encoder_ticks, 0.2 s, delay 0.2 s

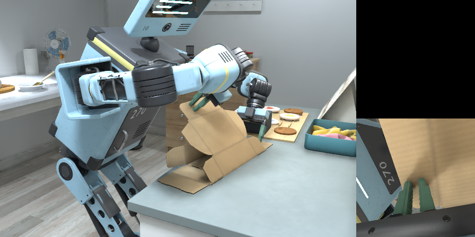R joints 131 29 -88 103 146 -96 0, 339 -71 183, -69 15 -70, 69 -14 -71, 12. L joints 105 55 -79 114 -78 67 -45, 457 155 17, -5 -53 -85, 99 -13 2, 89. Torso joints 354. Base. Camera 780 -1100 447, -42 87 -27, 90 44 1
3539,2379,1041,3217,3705,956,2049,12,3238,2675,1146,3342,1155,2807,1541,89,354,0,0,2048

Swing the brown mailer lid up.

3508,2367,1013,3163,3647,950,2001,7,3236,2663,1139,3319,1166,2824,1539,90,349,0,0,2048
